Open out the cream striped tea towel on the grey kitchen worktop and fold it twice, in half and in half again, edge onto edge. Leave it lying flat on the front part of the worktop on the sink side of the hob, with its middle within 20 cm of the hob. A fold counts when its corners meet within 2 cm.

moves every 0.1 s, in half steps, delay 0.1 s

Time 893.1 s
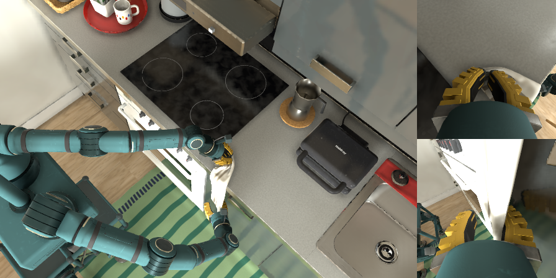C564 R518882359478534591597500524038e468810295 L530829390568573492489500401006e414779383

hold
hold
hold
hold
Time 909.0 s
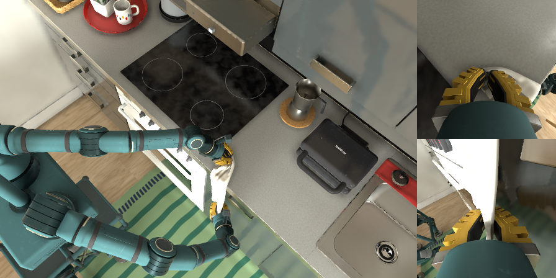C564 R522882357484536592598500517001e468809295 L530829390568573492489500401006e414779383

hold
hold
hold
hold
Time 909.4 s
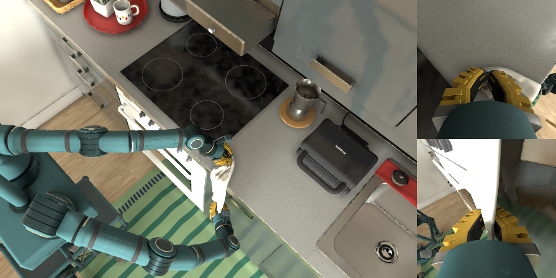C564 R522882357484536592598500517001e468809295 L530829390568573492489500401006e414779383

hold
hold
hold
hold
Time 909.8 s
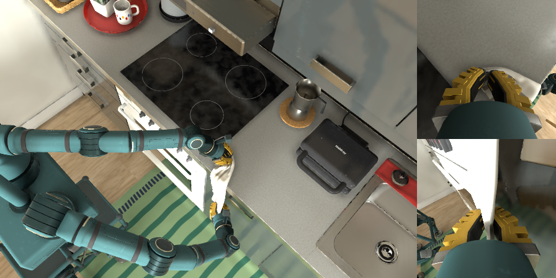C564 R522882357484536592598500517001e468809295 L530829390568573492489500401006e414779383

hold
hold
hold
hold
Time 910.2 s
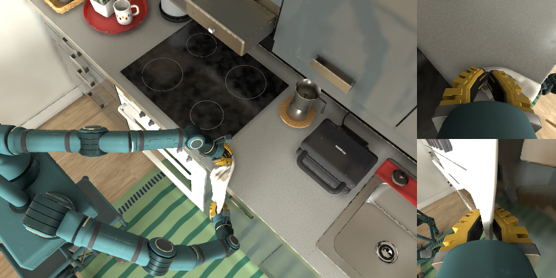C564 R522882357484536592598500517001e468809295 L530829390568573492489500401006e414779383

hold
hold
hold
hold
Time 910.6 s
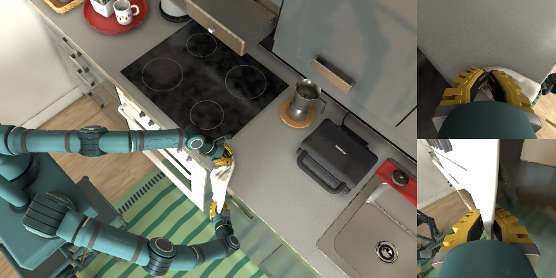C564 R522882357484536592598500517001e468809295 L530829390568573492489500401006e414779383

hold
hold
hold
hold
